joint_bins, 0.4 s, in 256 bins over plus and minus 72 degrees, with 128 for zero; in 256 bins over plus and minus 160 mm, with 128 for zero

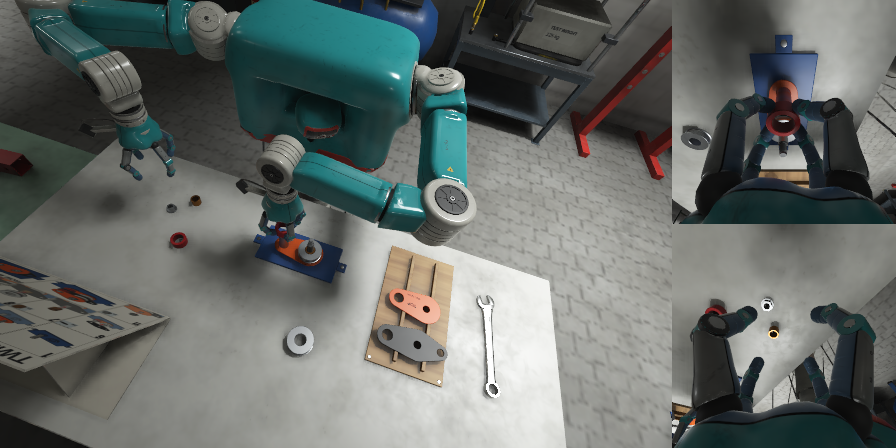R joints 61 80 -48 133 96 -93 -101, 333 -300 133, 0 0 -100, -98 21 0, 77, tips 0 -45 123, 45 0 123, 0 45 123, -45 0 123. L joints 83 29 -69 107 -94 94 -42, 366 31 93, 0 0 -100, -71 -70 0, 30, tips 0 21 122, 22 0 122, 0 -22 123, -21 0 123. Torso joints 433. Base. Camera 731 186 703, -57 -6 -82, -29 95 13

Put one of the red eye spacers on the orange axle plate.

134 111 123 133 123 123 151 104 128 139 128 117 128 129 128 117 129 139 128 128 127 128 127 128 126 127 128 30 128 128 129 127 128 128 128 128 128 128 128 128 128 128 128 128
